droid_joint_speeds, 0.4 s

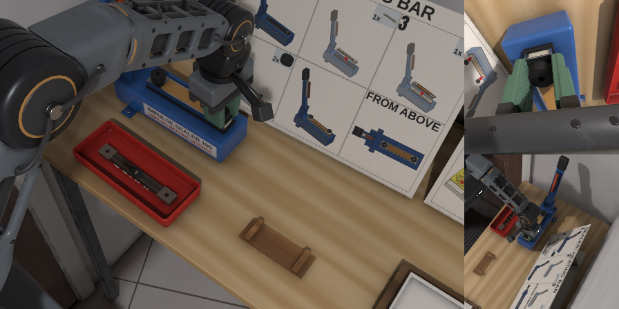R joints -3 31 89 0 59 93, 562 23 91, 0 0 -100, -100 1 0, 24. Torso joints 405. Camera 107 -375 815, 45 37 -81, 65 -76 2

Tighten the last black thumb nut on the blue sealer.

[0.00, 0.01, -0.01, -0.01, 0.01, 0.84, 0.80, 0.000]
